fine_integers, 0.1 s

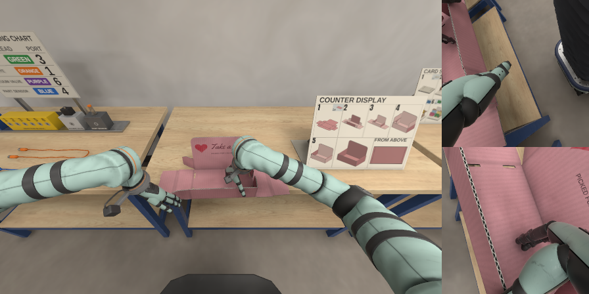R 426 -52 893, -32 -19 -93, 81 46 -37, 81, tips 12 -11 103, 17 89 104, 3 89 105. L 332 217 919, -16 43 -89, -32 83 45, 25, tips 46 -87 63, 22 -121 81, 4 -129 86. Base. Head 0 37. Camera 138 1 1375, 72 0 -70, 0 -100 0
42639,-5242,89269,-14684,-25239,4963,8060,1233,-1146,10286,1738,8923,10416,311,8938,10493,33155,21711,91929,5350,-29298,-7037,2485,4618,-8746,6260,2244,-12125,8086,405,-12856,8590,0,0,0,16,6490

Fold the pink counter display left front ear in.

42581,-5337,88057,-14413,-24994,5331,8060,1122,-270,10521,1733,8976,10396,620,10533,10195,36798,22875,91901,4723,-29498,-7076,2484,4565,-8780,6280,2250,-12233,8002,396,-12817,8601,-2,-3,-1,20,6490
